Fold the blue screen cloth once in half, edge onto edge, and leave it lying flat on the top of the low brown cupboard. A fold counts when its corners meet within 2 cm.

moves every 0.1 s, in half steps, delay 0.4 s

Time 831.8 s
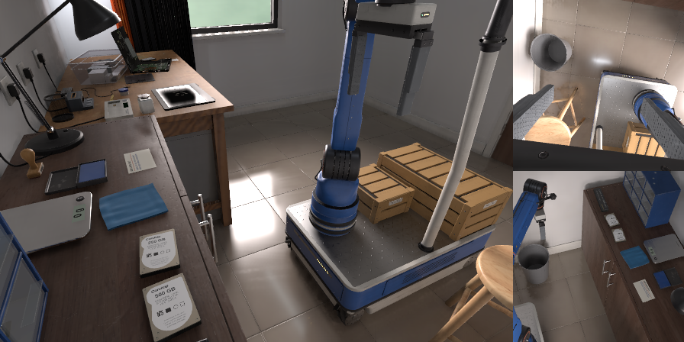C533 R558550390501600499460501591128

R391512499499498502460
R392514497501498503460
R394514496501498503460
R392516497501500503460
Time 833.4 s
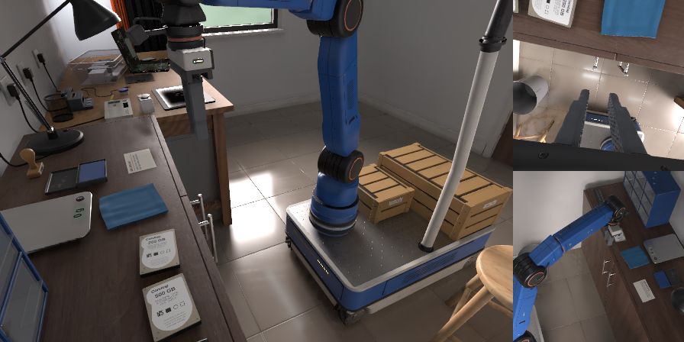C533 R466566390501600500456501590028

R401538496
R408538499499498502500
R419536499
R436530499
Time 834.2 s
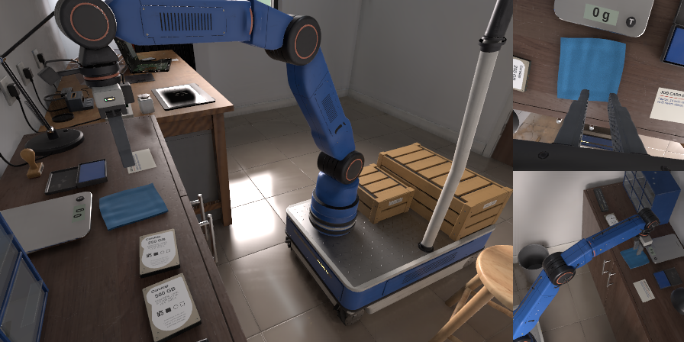C533 R425582390501600500454501589028

hold
hold
hold
hold
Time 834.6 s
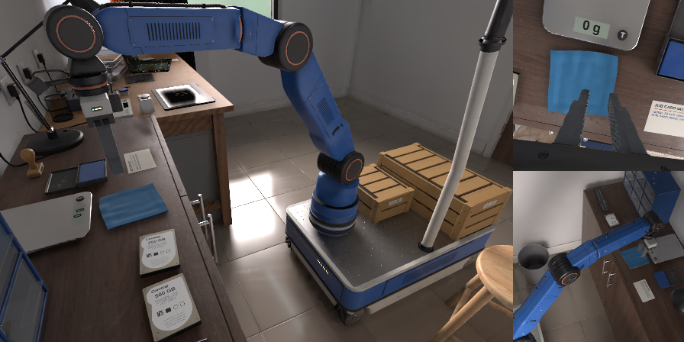C533 R420585390500600500454500589028

R504492501
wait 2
R503496499
hold
R502496501
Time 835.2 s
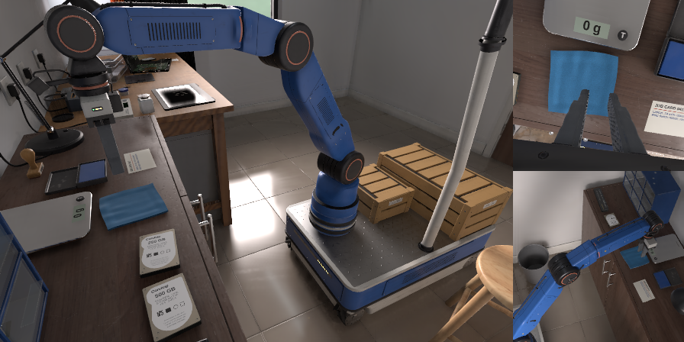C533 R420585390500600500454500589028

R500510506
R496530511
R495550513
R496558511
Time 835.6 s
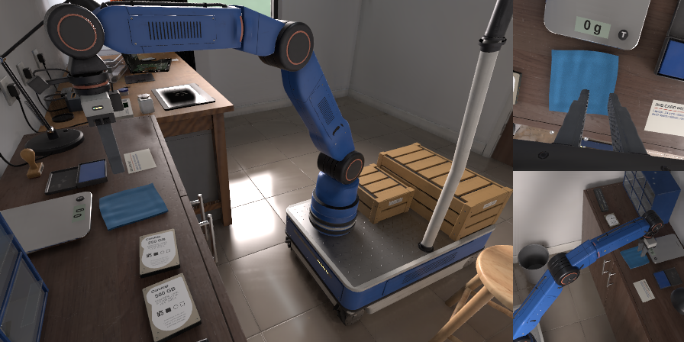C533 R421585390500600500454500589028

R499552508
R500538504
R501520503
hold
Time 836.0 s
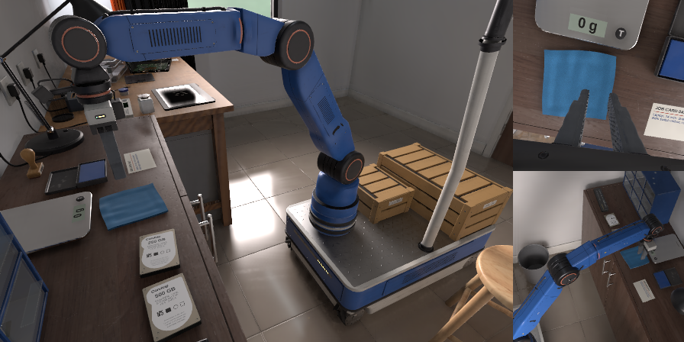C533 R420591391500600500454500589028

hold
hold
R503500499502500501500
R503502499
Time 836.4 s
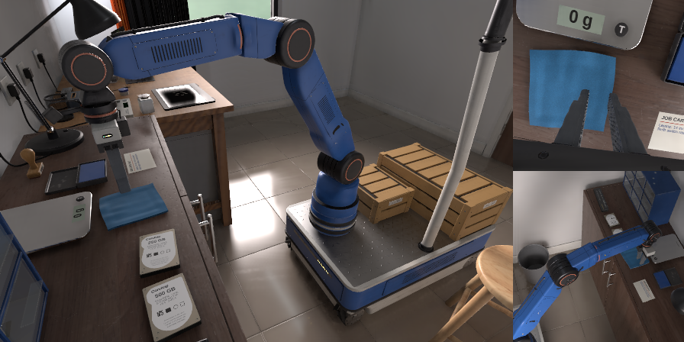C533 R419601393500600500454500589028

R504504500
R504504501
R504504501
R502504501
R502504501
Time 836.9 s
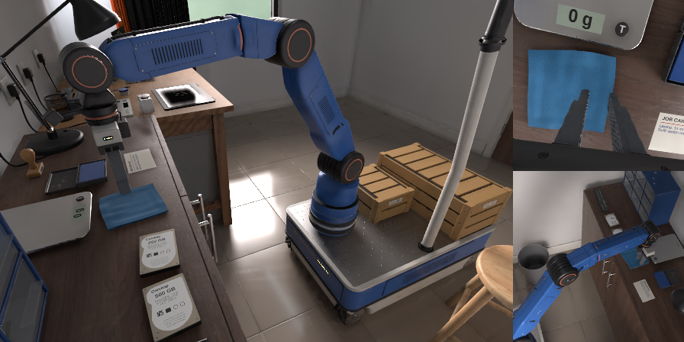C533 R419601393500600501454499589028

R502508501
R502508501
R503508499
R503508499
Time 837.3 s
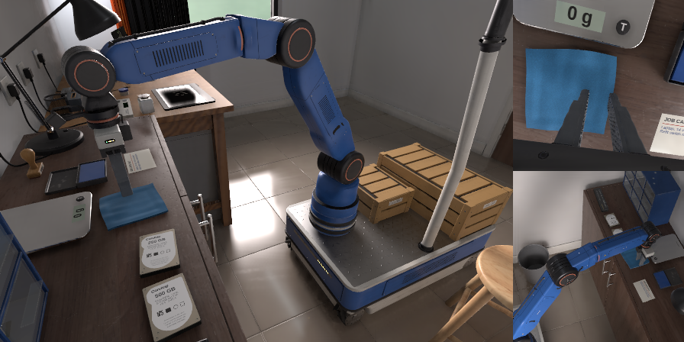C533 R420603393500600501454499589028

R502508501
R502496501
hold
hold
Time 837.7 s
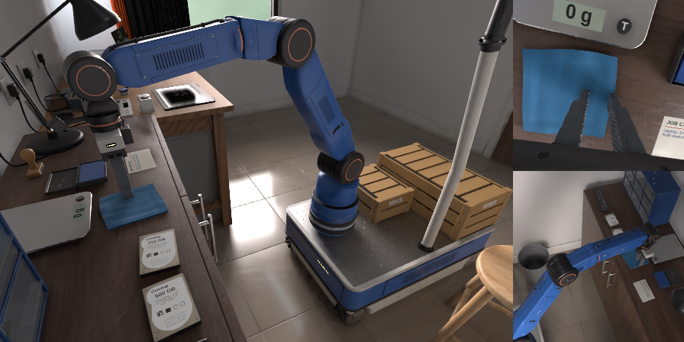C533 R420606393500600501454499589028

hold
hold
hold
hold
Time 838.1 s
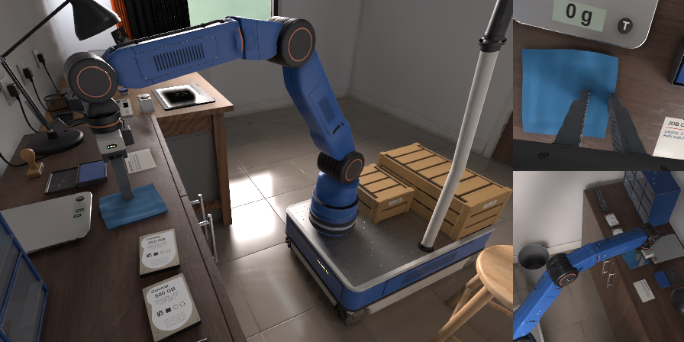C533 R420606393500600500454499589028

R502498501
R502500501
R502502501
R502502501500500500490
R502502501500500500490
R502502501501500498490
R502502501501500498490
R500502500500500500491
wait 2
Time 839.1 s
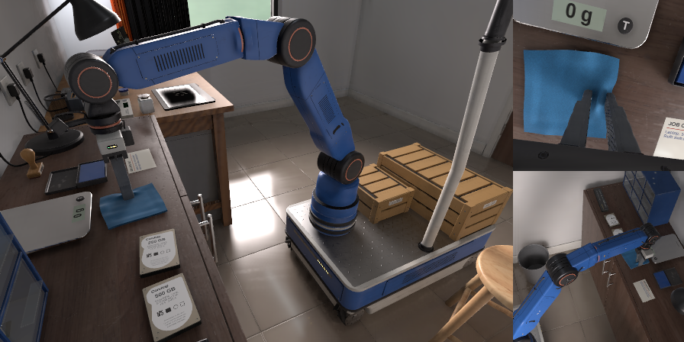C533 R420606393500600500454500589018

R502502501500500500497
hold
R502504501500500500504
hold
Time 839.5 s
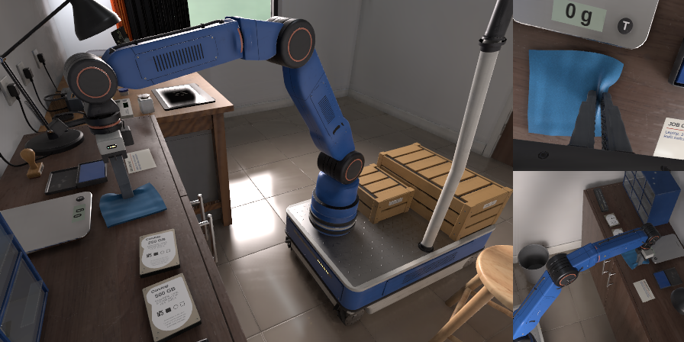C533 R420606393500600500454500589009

R502502501
hold
hold
hold
hold
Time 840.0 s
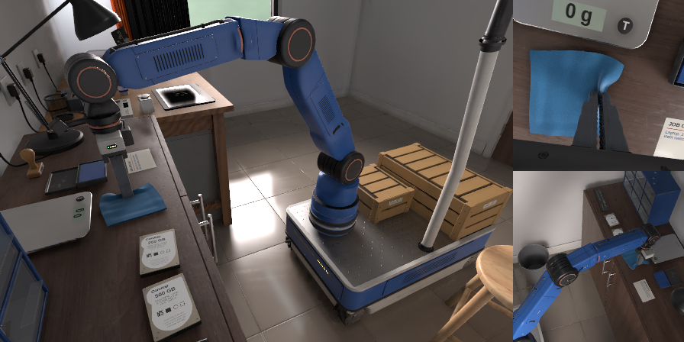C533 R420606393500600500454500589004

R503486499506500502500
R503476497512500507500
R509466488518500509500
R512462481522500510500
R517466472521502512500
R519476467523504513500
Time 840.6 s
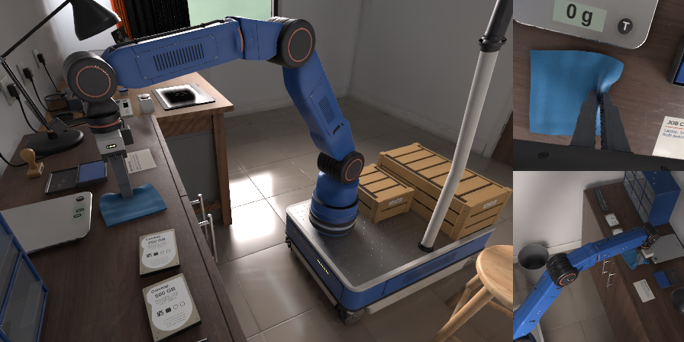C533 R420605392499600502454497589007

R520488465523504513500
R519500467525502512500
R518508470527502514500
R517516472527502514500
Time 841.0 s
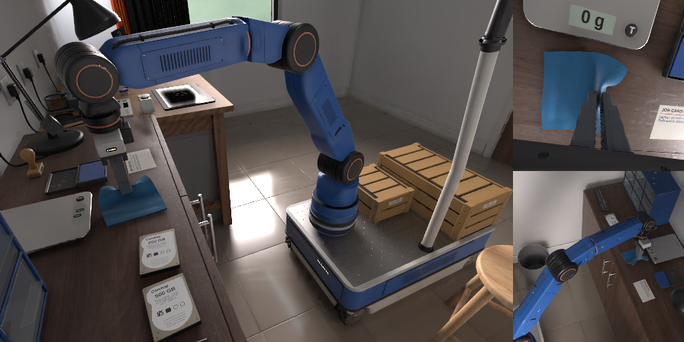C533 R422599388491598517455481587007

R515520478524502511500
R511516483520502510509
R505508491
R503500499
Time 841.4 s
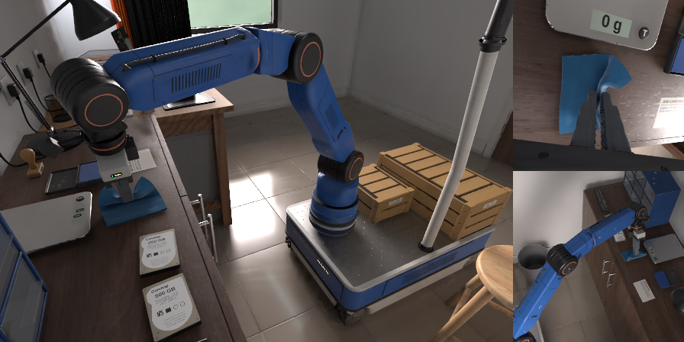C533 R426600381483592535460461583007

hold
R502496501500500500514
R505490493
R509488486498500499500
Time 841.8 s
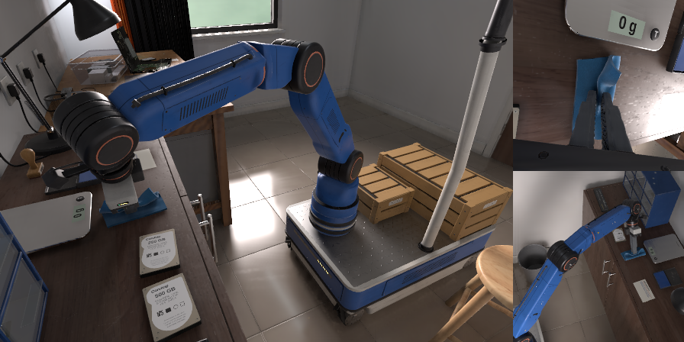C533 R427603377479586546463450578016

R515482478489500494500
R519476473480500490500
R518462468473500487500
R518446470470500484500
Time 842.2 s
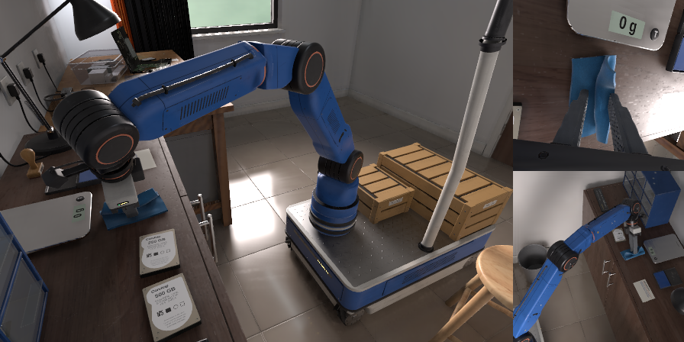C533 R428602376479586546463450578030

R511428483468500483500
R504416495468500483540
R497414507469500486540
R492426514473502487540
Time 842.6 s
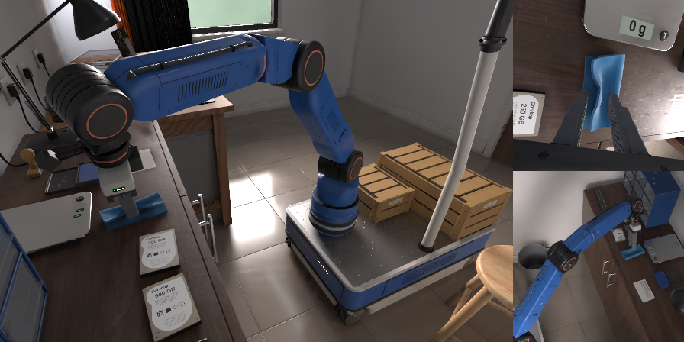C533 R431598371484592535461462584030

R494442517478502490540
R495462513484500492527
R497480507
hold
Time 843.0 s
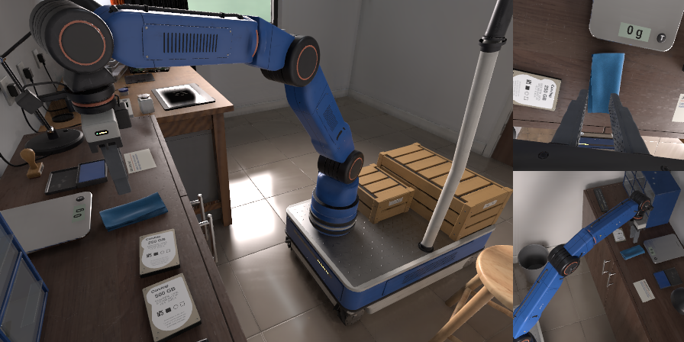C533 R432581369495599510458489590047

hold
hold
hold
R502496501
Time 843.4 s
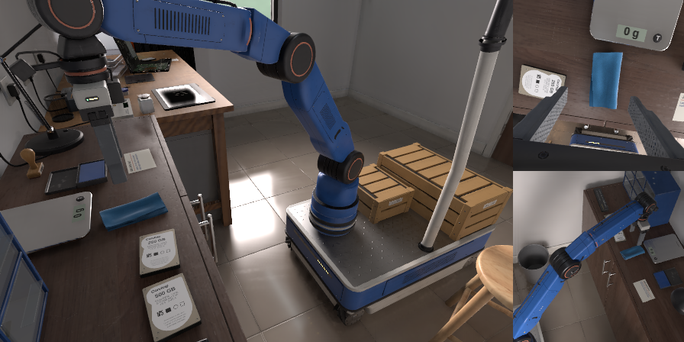C533 R431574371500600501458499591090

hold
hold
R502496501498500499500
hold
R501496503500500500500
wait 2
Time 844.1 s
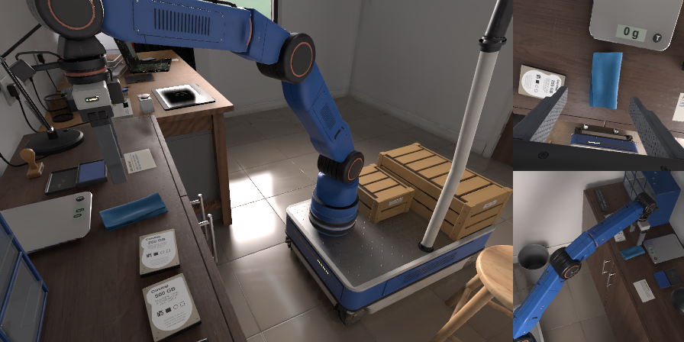C533 R431574371500600501458499591090

hold
hold
hold
hold
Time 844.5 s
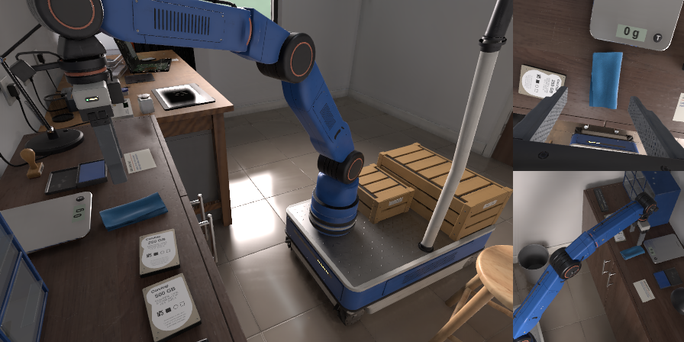C533 R431574372500600501458499591090

hold
hold
hold
hold
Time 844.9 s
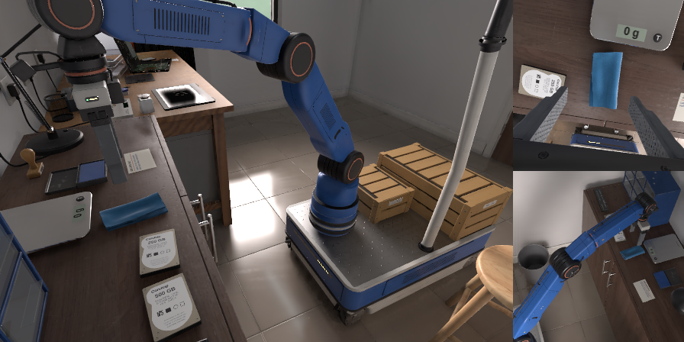C533 R431574372500600501458499591090

done
